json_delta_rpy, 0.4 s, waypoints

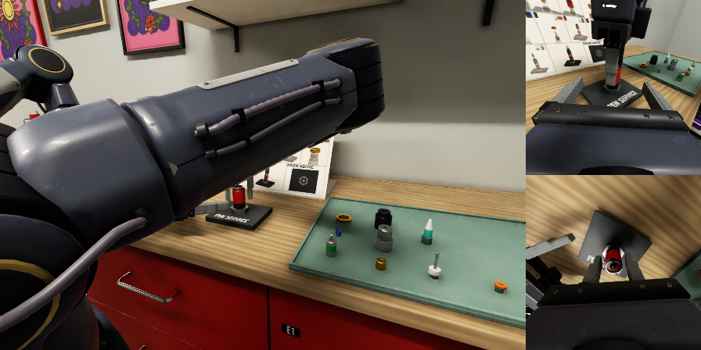R 541 -99 62, 0 0 -100, 53 -85 0, 42. L 502 -61 64, 73 -68 -9, -68 -73 0, 110. Base. Camera 16 -403 288, 87 40 -29, 41 -91 -3

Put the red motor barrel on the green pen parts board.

{"right": {"position": {"x": 0.0, "y": -0.4, "z": -0.1}, "rotation": {"roll": 0.0, "pitch": 0.1, "yaw": -22.9}}, "left": {"position": {"x": -0.1, "y": 0.2, "z": 0.1}, "rotation": {"roll": 0.0, "pitch": -0.1, "yaw": 0.0}}, "base": {"forward": 0.0, "left": 0.2, "turn_left": 0.0}}
